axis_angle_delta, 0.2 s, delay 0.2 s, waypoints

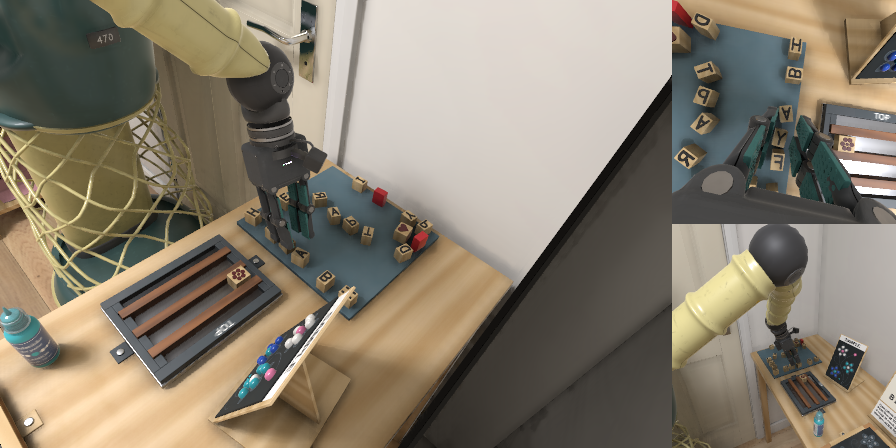R 712 -41 64, 33 -8 -94, -22 -97 0, 27. Camera 1003 -379 536, -37 60 -71, 79 61 10

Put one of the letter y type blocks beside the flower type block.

position: 0.1 -0.2 -0.2; rotation: 0.15 -0.21 0.97 0.2
